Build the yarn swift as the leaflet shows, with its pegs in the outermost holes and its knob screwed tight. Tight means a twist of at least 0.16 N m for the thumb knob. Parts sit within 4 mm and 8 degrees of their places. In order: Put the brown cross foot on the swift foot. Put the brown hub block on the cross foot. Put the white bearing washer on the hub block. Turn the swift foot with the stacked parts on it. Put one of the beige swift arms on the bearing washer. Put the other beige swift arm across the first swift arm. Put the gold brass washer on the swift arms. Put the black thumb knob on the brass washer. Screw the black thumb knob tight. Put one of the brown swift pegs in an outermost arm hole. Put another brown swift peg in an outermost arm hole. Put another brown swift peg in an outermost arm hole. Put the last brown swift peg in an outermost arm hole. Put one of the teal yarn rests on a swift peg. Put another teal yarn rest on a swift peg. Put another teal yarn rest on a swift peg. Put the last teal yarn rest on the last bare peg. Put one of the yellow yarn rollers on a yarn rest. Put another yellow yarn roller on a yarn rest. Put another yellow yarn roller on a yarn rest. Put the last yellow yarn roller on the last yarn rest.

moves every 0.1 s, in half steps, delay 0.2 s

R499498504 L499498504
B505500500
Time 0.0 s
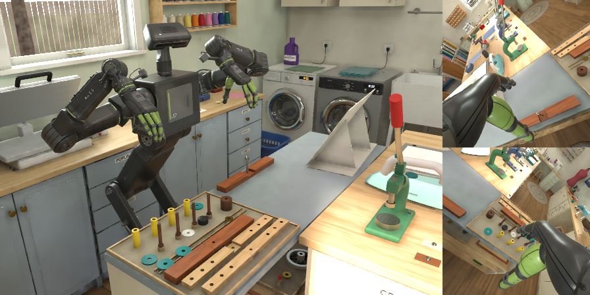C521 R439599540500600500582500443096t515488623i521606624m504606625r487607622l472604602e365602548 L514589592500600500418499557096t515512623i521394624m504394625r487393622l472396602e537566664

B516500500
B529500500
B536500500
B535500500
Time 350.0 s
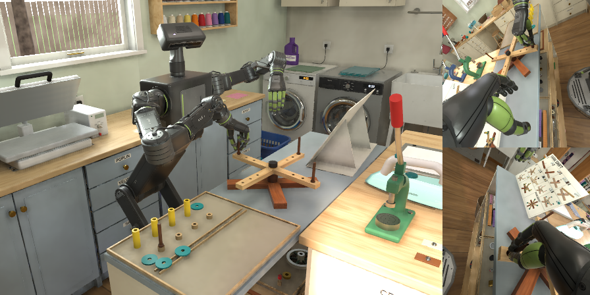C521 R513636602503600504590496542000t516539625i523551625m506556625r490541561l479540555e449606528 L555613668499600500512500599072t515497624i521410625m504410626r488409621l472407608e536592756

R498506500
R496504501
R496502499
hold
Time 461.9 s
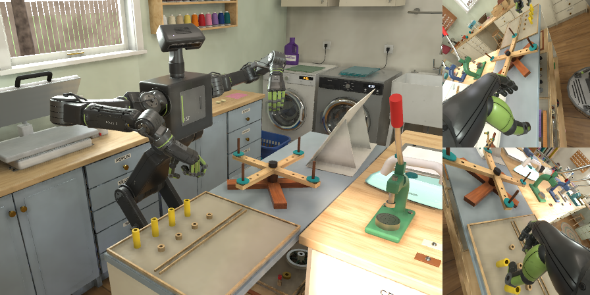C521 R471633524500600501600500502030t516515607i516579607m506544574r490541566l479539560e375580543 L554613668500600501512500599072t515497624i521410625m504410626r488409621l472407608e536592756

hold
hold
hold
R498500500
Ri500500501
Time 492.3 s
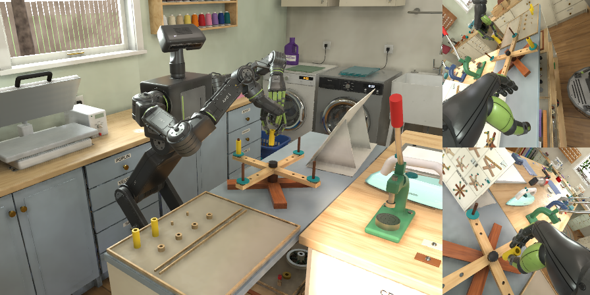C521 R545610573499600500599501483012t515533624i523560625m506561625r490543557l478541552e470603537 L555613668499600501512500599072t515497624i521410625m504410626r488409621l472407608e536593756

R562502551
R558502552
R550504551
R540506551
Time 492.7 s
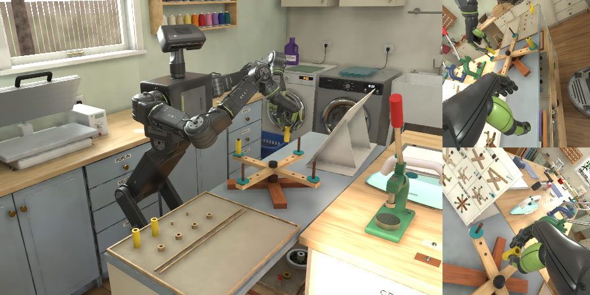C521 R560611584499600500599501483012t515533624i523560625m506561626r490543556l478542551e483600548 L555613668499600501512500599072t515497624i521410625m504410626r488409621l472407608e536593756

R531504542
R523502533t500505499i500499499m500496498
R513500520r500500501l501500501
R508500511
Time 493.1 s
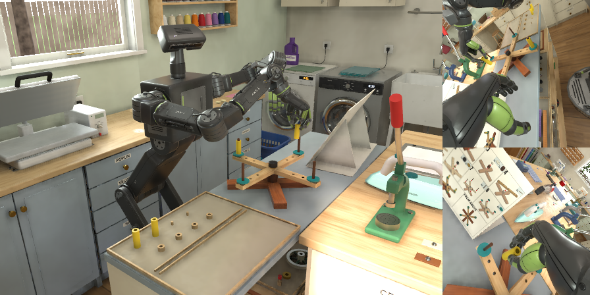C521 R570613595499600500599501483012t515533624i523560625m506561626r490543556l478542551e491598558 L555613668499600500512500599072t515497624i521410625m504410626r488409621l472407608e536593756

R503498504l501499501
hold
hold
R496498501
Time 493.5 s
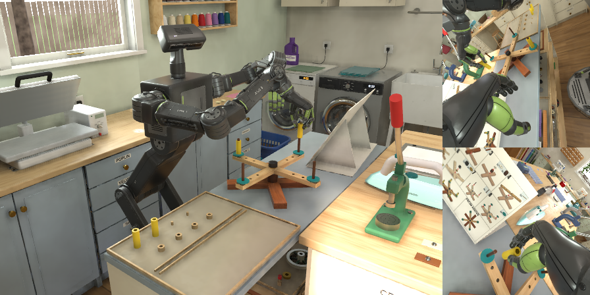C521 R573613598500600500598500483012t515533624i524560625m507561625r490543558l479541552e493598561 L555613668499600500512500599072t515497624i521410625m504410626r488409621l472407608e536593756

hold
hold
R496498499
R494498499
R494498499
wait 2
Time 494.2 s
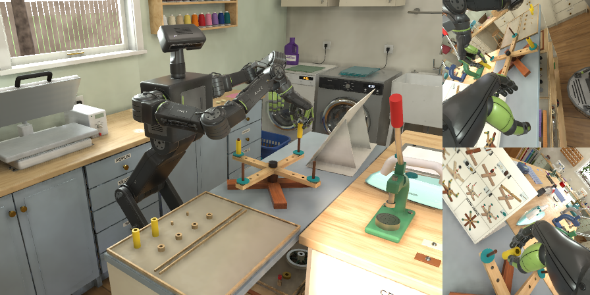C521 R573613598500600500599500483012t515533624i524560625m507561625r490543558l479541552e493598561 L555613668499600500512500599072t515497624i521410625m504410626r488409621l472407608e536593756

hold
R496498503
R499498508
R500498510
R500498510e503492506
R498498510498500500500
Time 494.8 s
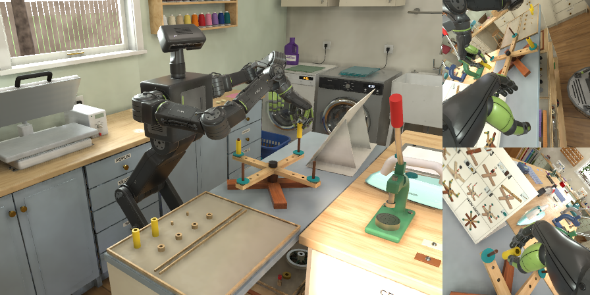C521 R573613599500600500598500483012t515533624i524560625m507561625r490543558l479541552e493598561 L555613668499600500512500599072t515497624i521410625m504410626r488409621l472407608e536593756

R498498512
R498502512e505490505
R500498510
R499498508
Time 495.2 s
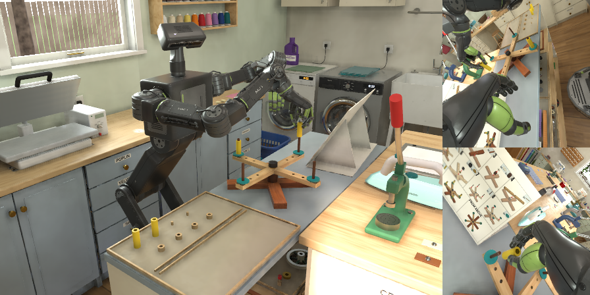C521 R573614601500600499599500483012t515533624i524560625m507561625r490543558l479541552e494597562 L555613668499600501512500599072t515497624i521410625m504410626r488409621l472407608e536591756

R500496512e503488506
R500500510
R499500506e500490502
R496504503
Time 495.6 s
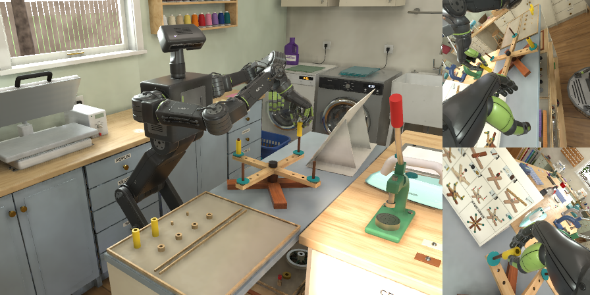C521 R574614604499600499598500483012t515533624i524560625m507561625r490543558l479541552e495594563 L555613668499600500512500599072t515497624i521410625m504410626r488409621l472407608e536592756

R496500499e497488496
R496500499
hold
hold
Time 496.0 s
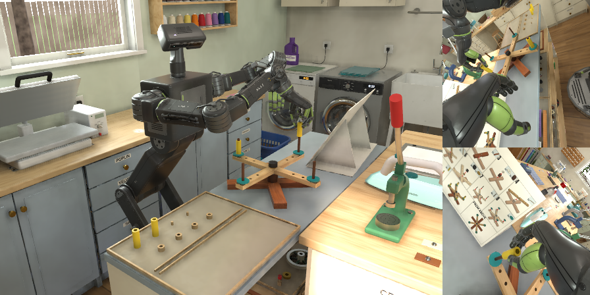C521 R574614605499600499599500483012t515533624i524560625m507561625r490543558l479541552e494592563 L555613668499600501512500599072t515497624i521410625m504410626r488409621l472407608e536592756

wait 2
R496500499
hold
R498502498
R498504498
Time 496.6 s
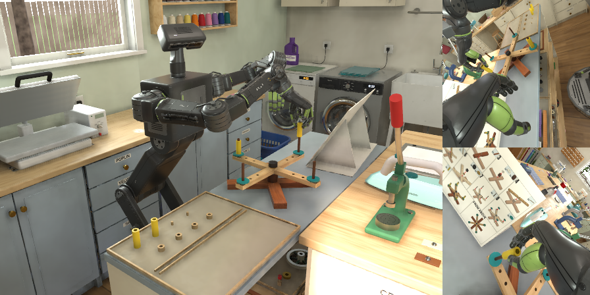C521 R574615605500600499599500483012t515533624i524560625m507561625r490543558l479541552e494592562 L555613668499600500512500599072t515497624i521410625m504410626r488409621l472407608e536592756

hold
R498500498
R498500498
R496502499
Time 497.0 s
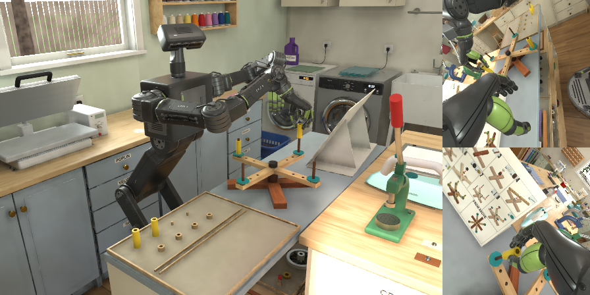C521 R574616605500600499599500483012t515533624i524560625m507561625r490543558l479541552e494593562 L555613668499600500512500599072t515497624i521410625m504410626r488409621l472407608e536592756

R496502501
R498502500
R498502500
R496504499
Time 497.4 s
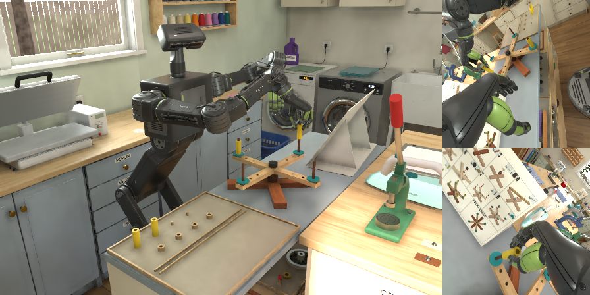C521 R574617605500600499599500483012t515533624i524560625m507561625r490543558l479541552e494593562 L555613668499600500512500599072t515497624i521410625m504410626r488409621l472407608e536592756

R496504499
R496506499
R496508499
R498510500
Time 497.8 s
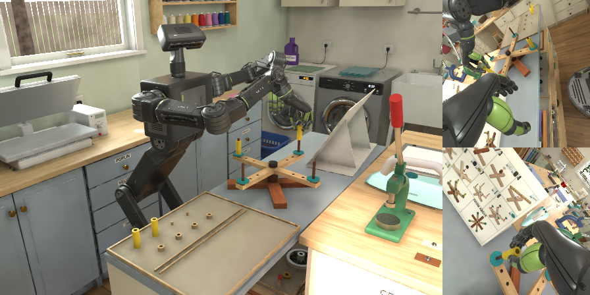C521 R574618605500600499599500483012t515533624i524560625m507561625r490543558l479541552e494594562 L555613668499600500512500599072t515497624i521410625m504410626r488409621l472407608e536592756

R498510500e500498498
R496508501t500507498i500499500r500499501l500500501
R496506499
R496508501
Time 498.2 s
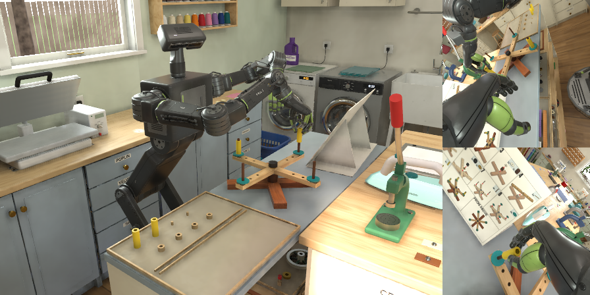C521 R574620605499600499598500483012t515533624i524560625m507561625r490543558l479541552e493595561 L555613668499600500512500599072t515497624i521410625m504410626r488409621l472407608e536592756

R498510500
R498510498
R496508499
R496506501
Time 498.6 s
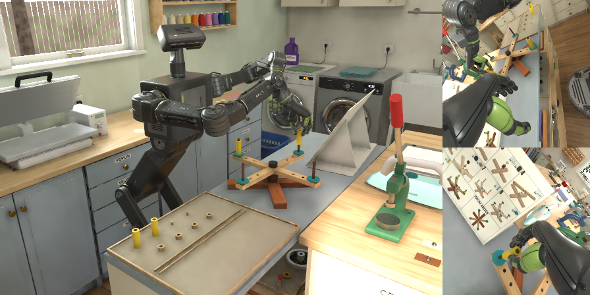C521 R574622605500600499599500483012t515533624i524560625m507561625r490542559l478541553e493596561 L555613668499600500512500599072t515497624i521410625m504410626r488409621l472407608e536592756

R498508500
R498508500
R498508498
R496510499
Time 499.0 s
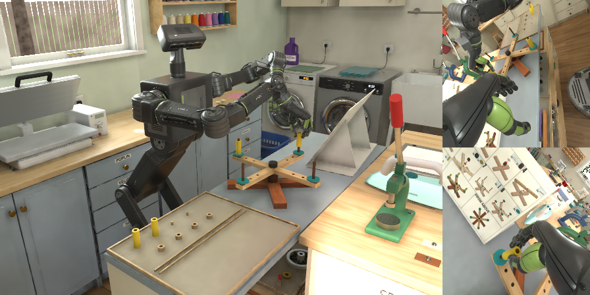C521 R574625605500600499599500483012t515533624i524560625m507561625r490542559l478541553e493597561 L555613668499600500512500599072t515497624i521410625m504410626r488409621l472407608e536592756

R496510499
R498508498
R498508498
R496508499
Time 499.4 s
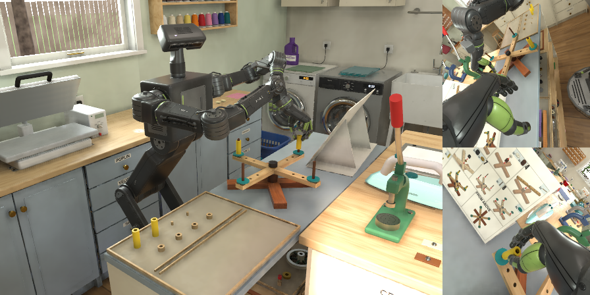C521 R574628605500600499599500483012t515533624i524560625m507561625r490542559l478541553e493599561 L555613668499600500512500599072t515497624i521410625m504410626r488409621l472407608e536592756

R496508499
R498508498
R498508500
R498506500
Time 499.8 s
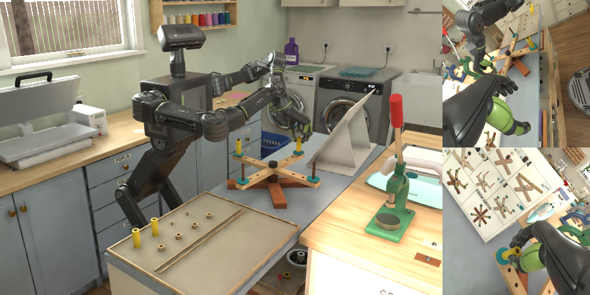C521 R574630604500600499598500483012t515533624i524560625m507561625r490542559l478541553e493600560 L555613668499600500512500599072t515497624i521410625m504410626r488409621l472407608e536592756

hold
hold
Rt500506499
Rt500503499i500499500m500498499
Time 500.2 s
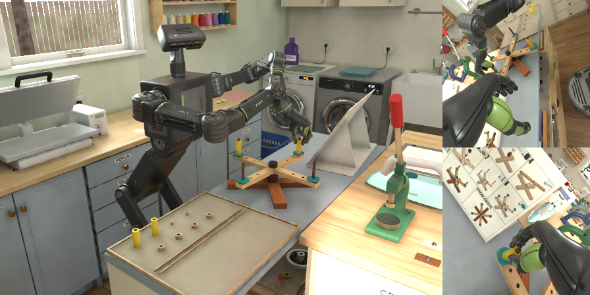C521 R574632604500600499599500483012t515533624i524560625m507561625r490542559l478541553e492601560 L555613668499600500512500599072t515497624i521410625m504410626r488409621l472407608e536592756

Rt500499500i500501500m500501500
Rt500498500i500503500m500502500
Rt500496500i500505500m500504500
Rt500490500i500509500m500510500r500500502l500500502
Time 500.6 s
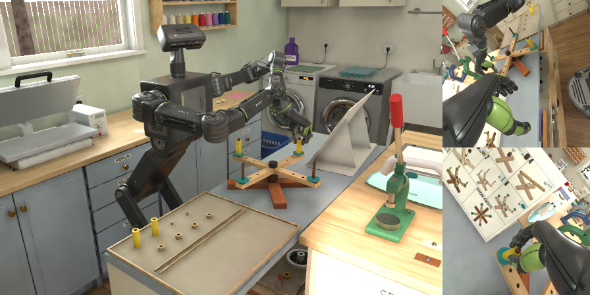C521 R574632604500600499599500483013t515532624i524560625m507562625r490542559l478541553e492601560 L555613668499600500512500599072t515497624i521410625m504410626r488409621l472407608e536592756

Ri500508500m500508500r500498503l500500503
Rt500494500r500498504
Rr500498503
Rr500500502l500500502
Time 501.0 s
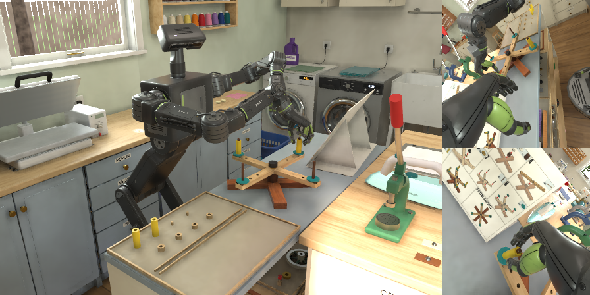C521 R574632604500600499599500483027t515526625i524567625m507569625r490541560l478541554e492601560 L555613668499600500512500599072t515497624i521410625m504410626r488409621l472407608e536592756

Rr500500502
Ri500501500
Rr500500502
Rr500501502l501498502
hold
Rl500499501
hold
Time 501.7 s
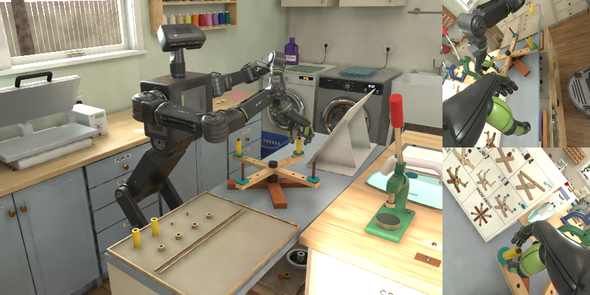C521 R574632604500600499599500483034t515522624i524572625m507572625r490540565l478541558e492601560 L555613668499600500512500599072t515497624i521410625m504410626r488409621l472407608e536592756

hold
R496492501l501500500
R496484501
R496470501
R496456501
R491444495
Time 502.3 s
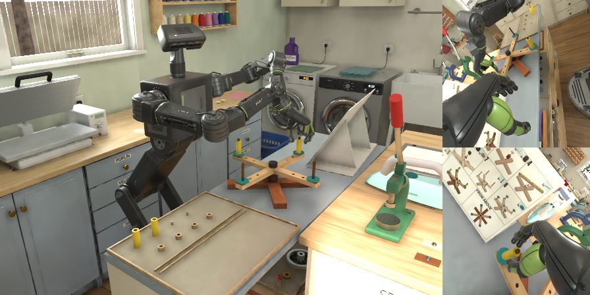C521 R574629605500600499598500483034t515522624i524572625m507572625r490540566l479539559e493600560 L555613668499600500512500599072t515497624i521410625m504410626r488409621l472407608e536592756

R486436488
R469452472500498500500
R449478455500496500500
R437496443500496500500e452506437
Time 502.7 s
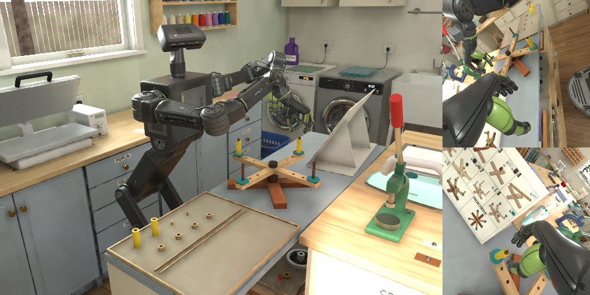C521 R572617603500600499599500483034t515522624i524572625m507572625r490540566l479539559e493595560 L555613668499600500512500599072t515497624i521410625m504410626r488409621l472407608e536592756

R434500439500496500500
R432500442500496502500
R433500445500496502500
R435500445500494500500
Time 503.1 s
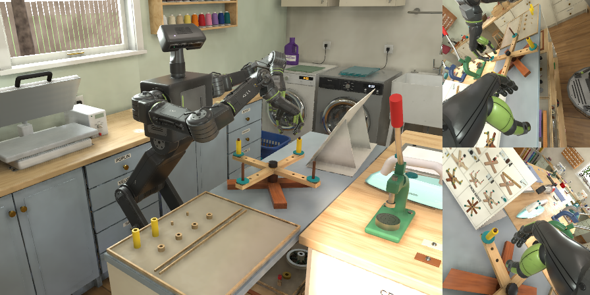C521 R559617590500600499599500486034t515522624i524572625m507572625r490540566l479539559e483596547 L555613668499600501512500599072t515497624i521410625m504410626r488409621l472407608e536592756

R435500443
R434498441500496502500
R434498441500496502500
R437498443500496500500
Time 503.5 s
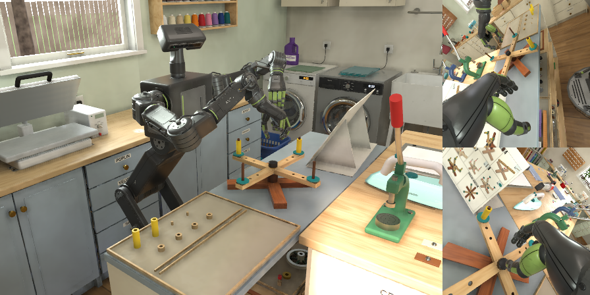C521 R545617578500600499599500489034t515522624i524572625m507572625r490540566l479539559e469599536 L555613668499600500512500599072t515497624i521410625m504410626r488409621l472407608e536593756

R437500445500496500500
R435500443500496502500e419502472
R434498441502496502500
R436498441502496500500
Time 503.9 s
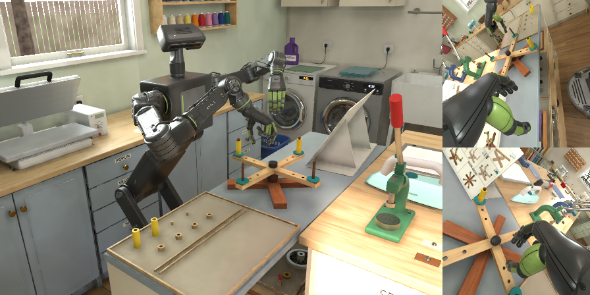C521 R531617565500600499600500493034t515522624i524572625m507572625r490540566l479539559e452602528 L555613668499600500512500599072t515497624i521410625m504410626r488409621l472407608e536593756

R439500443500494500500
R437500443
R434500441500496502500
R436500441500496502500
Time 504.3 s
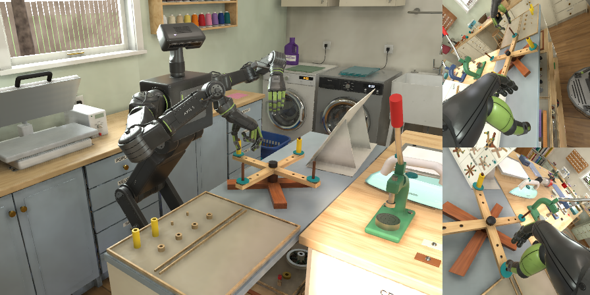C521 R517617552500600499600500496034t515522624i524572625m507572625r490540566l479539559e433602524 L555613668499600501512500599072t515497624i521410625m504410626r488409621l472407608e536592756

R438500441500496500500
R437502443500496500500
R435506445
R435510445500498500500
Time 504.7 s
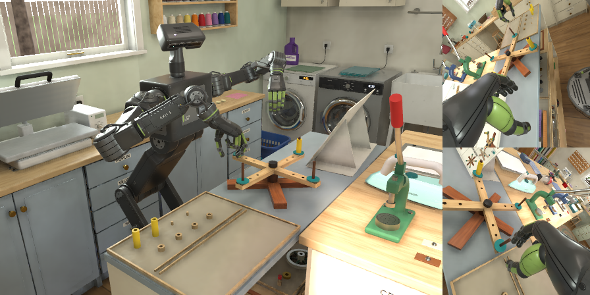C521 R503618539500600499600500499034t515522624i524572625m507572625r490540566l479539559e414602524 L555613668499600500512500599072t515497624i521410625m504410626r488409621l472407608e536592756

R435514447
R435516447
R435516447
R435516447
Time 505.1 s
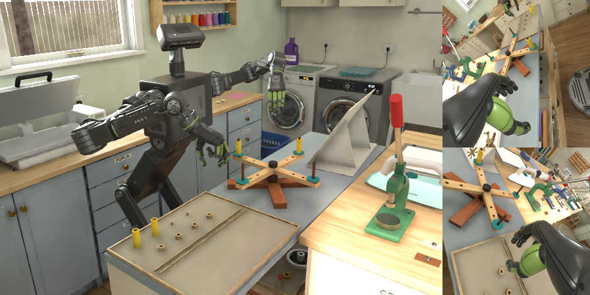C521 R489621527500600499600500501034t515522624i524572625m507572625r490540566l479539559e396598529 L555613668499600500512500599072t515497624i521410625m504410626r488409621l472407608e536592756

R437516445
R437516443e460482526
R437518445
R437516447
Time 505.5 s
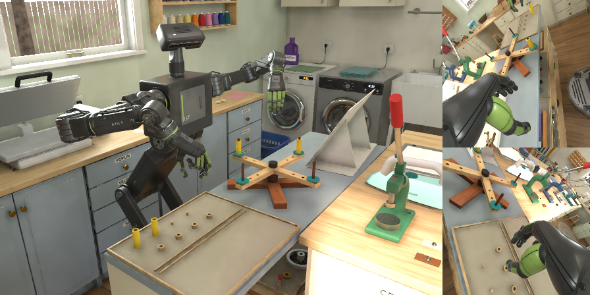C521 R476624516500600499600500501034t515522624i524572625m507572625r490540566l479539559e382591536 L554613668499600500512500599072t515497624i521410625m504410626r488409621l472407608e536592756

R437514447
R438514449
R438516449
R442526452
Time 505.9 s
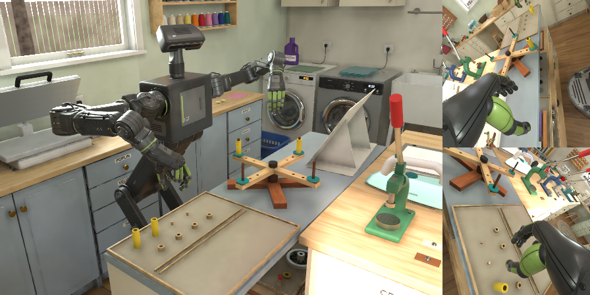C521 R460628503500600500600500501034t515522624i524572625m507572625r490540566l479539559e375587541 L554613668500600500512500599072t515497624i521410625m504410626r488409621l472407608e536593756

R451540459
R467554473
R484564486
R495562495
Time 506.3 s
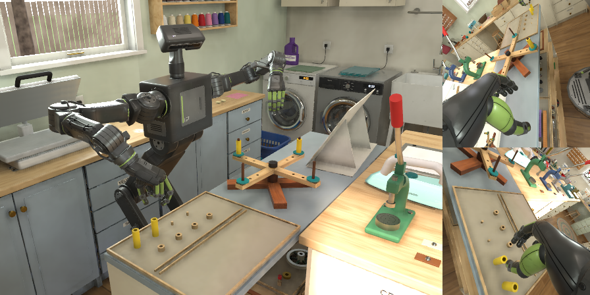C521 R448636493500600500600500501034t515522624i524572625m507572625r490540566l479539559e373586543 L554613668500600501512500599072t515497624i521410625m504410626r488409621l472407608e536593756

R500550500
R500534502
R502518502
R502508502
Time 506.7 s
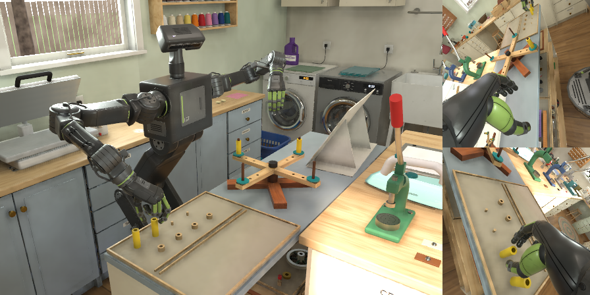C521 R447649492500600500600500501034t515522624i524572625m507572625r490540566l479539559e374587543 L554613668500600501512499599072t515497624i521410625m504410626r488409621l472407608e536593756

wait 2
R500498500
hold
Rt500508500i500494500m500493500
R503498504t500512500i500489500m500488500
R505496505t500511500i500489500m500489500
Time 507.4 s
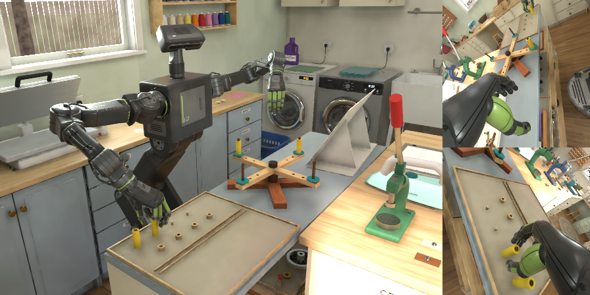C521 R447651491500600499600500501034t515522624i524572625m507572625r490540566l479539559e374587542 L554613668500600501512500599072t515497624i521410625m504410626r488409621l472407608e536593756

Rt500504500i500496500
Rm500499499
Rt500505498i499499499m499498498r500500498l500500499
Rt501509497i499497499m499496498r500500497l500500497
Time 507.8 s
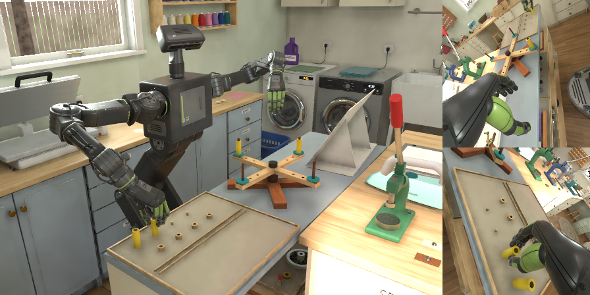C521 R448650492500600499600500501015t515532625i524562625m507561626r490540566l479539559e374587542 L554613668500600501512500599072t515497624i521410625m504410626r488409621l472407608e536593756

Rr500500497
Rt500507498i500496499r500500497l501500497
Rr500500497
Ri499496499r500500497l501501498
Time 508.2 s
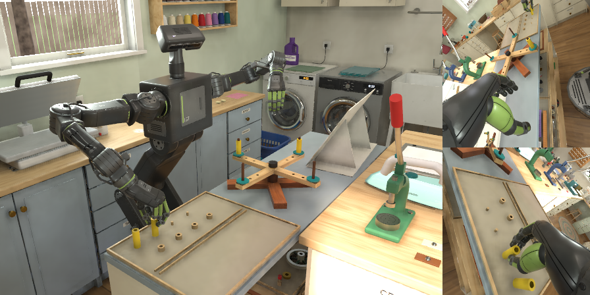C521 R448650492500600499600500501013t516533624i524562625m506561625r490540564l479539557e374587542 L554613668500600501512499599072t515497624i521410625m504410626r488409621l472407608e536593756

Rr500500497l500501498
hold
Rr500501497l500500498
hold
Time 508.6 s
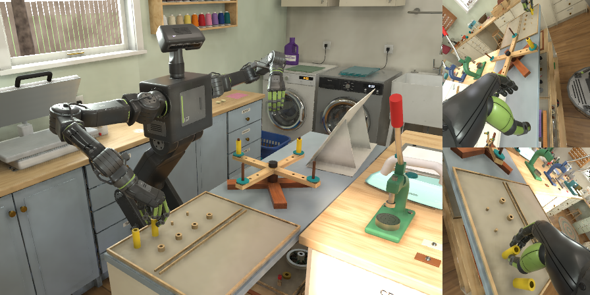C521 R448650492500600499600500501013t515533624i524562625m506561625r490540560l479540554e374587542 L554613668500600501512500599072t515497624i521410625m504410626r488409621l472407608e536593756

R502498502r500501498l500501498
R504498501
Rt499506498r499501499
hold
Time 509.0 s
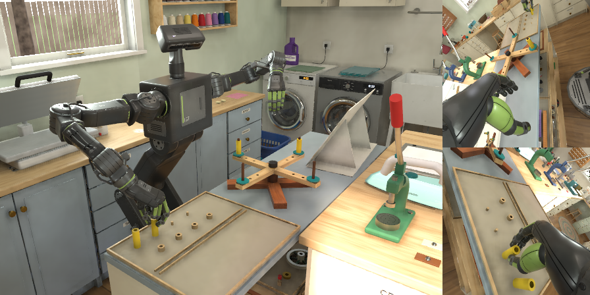C521 R448650492500600499600500501013t515533624i523562625m506561625r490541558l479540552e374587542 L554613668500600501512499599072t515497624i521410625m504410626r488409621l472407608e536593756

hold
R500496502t500507498r500501499l500501499
R500490502
R502486502
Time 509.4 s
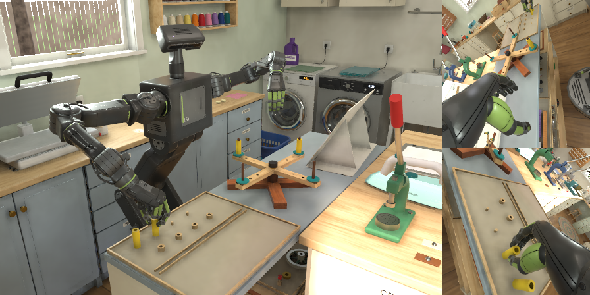C521 R448650492500600499600500501013t514533624i523562625m506561625r490542557l478541551e374587542 L554613668500600501512499599072t515497624i521410625m504410626r488409621l472407608e536593756

R502482502
R500478502
R500474500
R500470500
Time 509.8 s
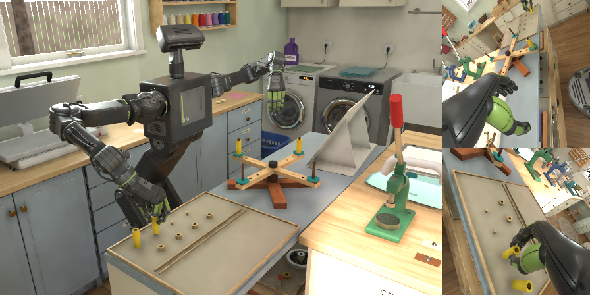C521 R448648492500600499600500501013t514533624i523561625m506561625r490543556l478542551e374587543 L554613668500600501512499599072t515497624i521410625m504410626r488409621l472407608e536593756

R500464500
R500456502
R503448504
R505434503
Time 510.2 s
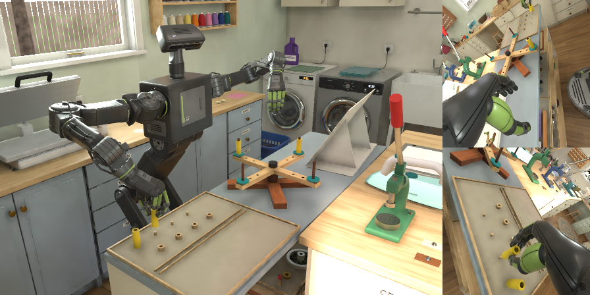C521 R448642492500600499600500501013t514533624i523561625m506561625r490543556l478542551e373586543 L554613668500600501512499599072t515497624i521410625m504410626r488409621l472407608e536593756

R509424503
R525426506
R542436512502502502500
R561454517
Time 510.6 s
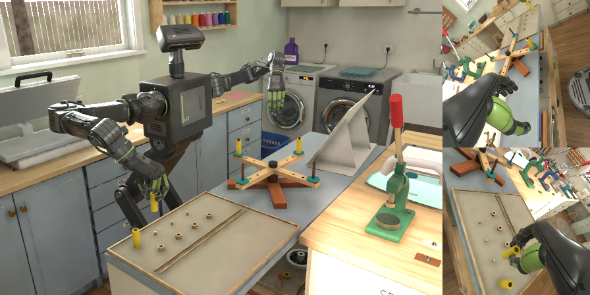C521 R449628493500600499600500500013t514533624i523561625m506561625r490543556l478542551e374586543 L554613668500600501512499599072t515497624i521410625m504410626r488409621l472407608e536593756

R574472521500502500500
R577486525500504500500
R577492525500504500500e546522471
R577494525
